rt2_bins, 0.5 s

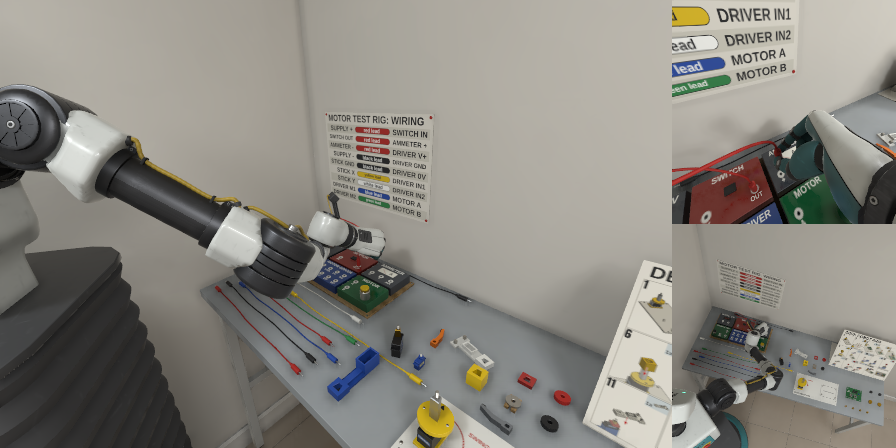R 369 -677 119, 61 -16 -78, -16 -98 7, 0, tips 14 35 125, 16 56 126, 7 45 63, -10 43 56, -22 42 51. Base. Camera -459 -511 580, 91 -7 -41, -11 -99 -7

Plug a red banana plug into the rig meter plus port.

0 127 128 108 137 122 128 255 128 126 129 128 130 129 128 127 129 128 128 128 128 128 129 128 128 128
